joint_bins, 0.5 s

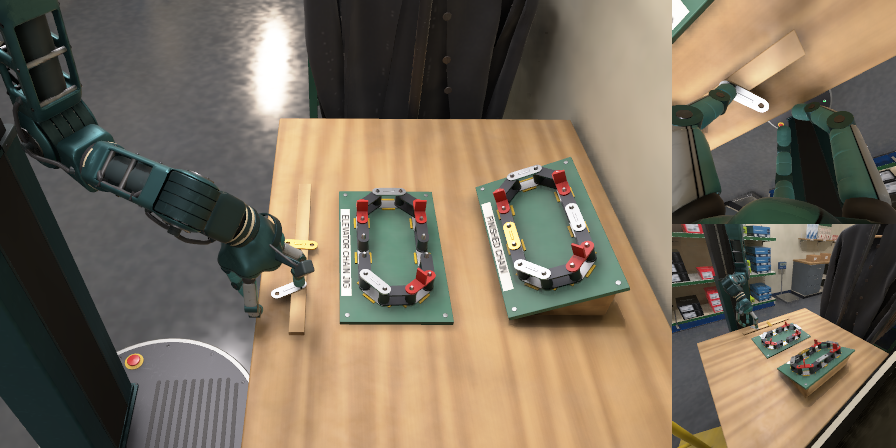R joints 39 -14 113 36 -81 115, 310 -103 25, 0 0 -100, -90 -44 0, 56, tips 0 -69 152, 17 10 153, -17 10 153. Torso joints 805. Base. Camera 398 -681 752, 4 71 -70, 100 -5 1

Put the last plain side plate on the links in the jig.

121 130 127 126 131 134 99 128 127 128 128 128 128 128 128 128 128 128 128 128
